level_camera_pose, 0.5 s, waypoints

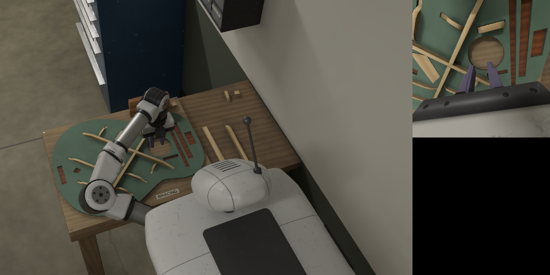R -78 1353 1035, 0 100 0, 92 0 39, 26. Base. Camera 1404, 6 78 62, 100 -7 0
R480838509500600500592500539026 B500500500

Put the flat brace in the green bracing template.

R529840524500600500592500540026
